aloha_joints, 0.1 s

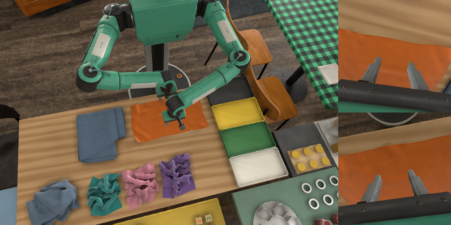R joints 98 26 -114 121 -94 69 -86, 436 -66 105, 0 0 -100, 1 100 0, 56. L joints 90 7 -99 80 -88 81 73, 602 -68 138, 0 0 -100, 0 -100 0, 56. Torso joints 643. Base. Camera 1034 -239 1293, -39 13 -91, 25 97 3
[1.575, 0.115, -1.723, 1.388, -1.544, 1.420, 1.268, 0.51, 1.716, 0.460, -1.984, 2.111, -1.645, 1.207, -1.497, 0.51, 0.643, 0.000, 0.000, 0.000]

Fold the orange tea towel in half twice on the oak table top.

[1.512, 0.104, -1.762, 1.368, -1.593, 1.365, 1.259, 0.51, 1.659, 0.445, -2.019, 2.105, -1.723, 1.179, -1.454, 0.51, 0.643, 0.000, 0.000, 0.000]
